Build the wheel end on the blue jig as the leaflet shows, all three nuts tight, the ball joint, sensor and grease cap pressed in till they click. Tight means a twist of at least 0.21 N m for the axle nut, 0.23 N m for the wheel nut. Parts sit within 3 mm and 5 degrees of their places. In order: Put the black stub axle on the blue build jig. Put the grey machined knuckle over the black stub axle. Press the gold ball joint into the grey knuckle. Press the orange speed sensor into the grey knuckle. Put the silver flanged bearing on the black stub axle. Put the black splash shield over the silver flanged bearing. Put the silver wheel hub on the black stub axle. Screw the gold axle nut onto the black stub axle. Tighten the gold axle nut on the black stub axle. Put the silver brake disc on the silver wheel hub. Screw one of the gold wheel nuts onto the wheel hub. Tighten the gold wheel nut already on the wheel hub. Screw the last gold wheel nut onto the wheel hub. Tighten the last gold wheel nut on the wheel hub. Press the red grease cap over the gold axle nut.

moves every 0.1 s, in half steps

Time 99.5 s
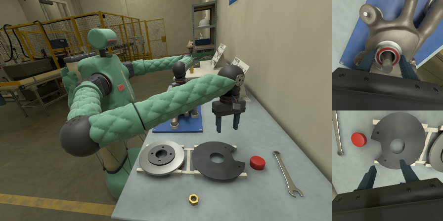C527 R551595381500600499401500486060e431556342 L515605490501600500403500475059e536559614

hold
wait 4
L499496502
L499498502
L499500502
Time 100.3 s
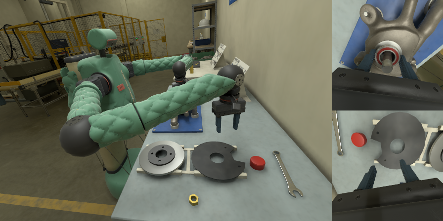C527 R551595381500600499401500486060e431555342 L515605490501600500403500475059e536559614

L499500502
L499500502
L499500502
L499500502
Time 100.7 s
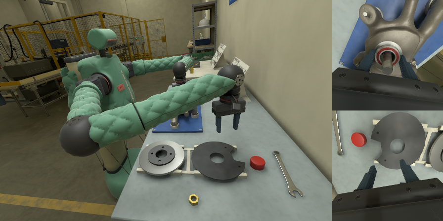C527 R551595381500600499401500486060e431556342 L515606490500600500403500475059e536560614

L499502502
L499504502
L499506502
L499496502500500500500
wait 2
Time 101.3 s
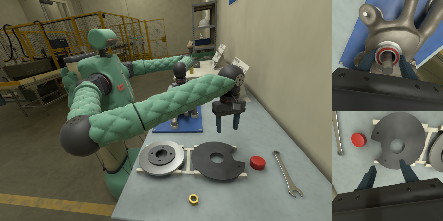C527 R551595381500600499401500486060e432556342 L515606490500600500403500475059e536560613

hold
hold
hold
L499498502500500500514
L499498502500500500513
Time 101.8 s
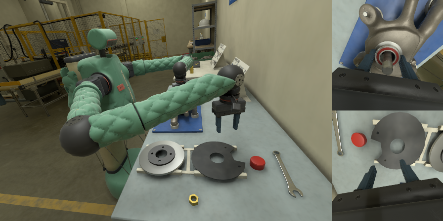C527 R551595381500600499401500486060e431556342 L515605490500600500403500475064e536560613

hold
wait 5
L496498503
hold
L498498504
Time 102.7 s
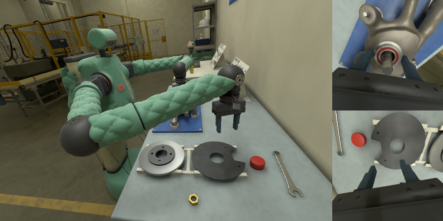C527 R551595381500600499401500486060e431556342 L515606490500600500403500475072e536560613

hold
hold
R495498491 L496478503
R492500480 L496456503
R490502471502502501500 L496434503
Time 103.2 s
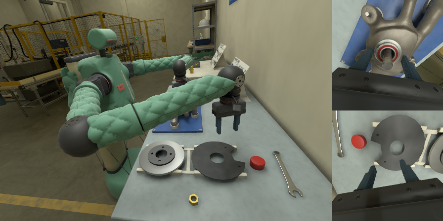C527 R550596379500600499401500487060e430556341 L515601490500600500403500475072e536557613

R490502466 L497422501
R491502463503502499500 L501426494
R491500463503502499500 L505440480498500499500
R490500462502502501500 L512466457498502499500
